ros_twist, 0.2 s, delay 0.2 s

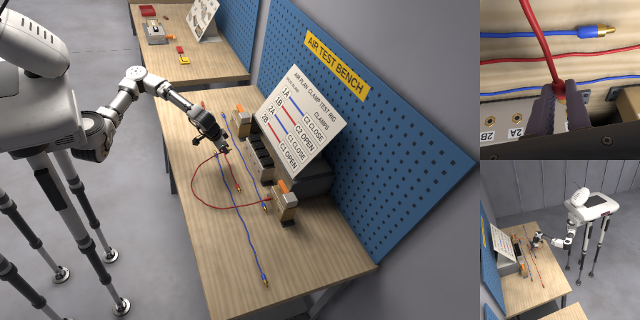R 754 -49 942, 46 2 -89, -4 100 0, 14. Base. Camera 298 -894 1880, 38 59 -72, 89 -44 11

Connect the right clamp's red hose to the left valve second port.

twist: {linear: {x: 0.081, y: -0.046, z: -0.042}, angular: {x: -0.03, y: -0.01, z: -0.17}}
gripper: {position: 0.000}
cmd_vel: {linear: {x: 0.000, y: 0.000}, angular: {z: 0.00}}
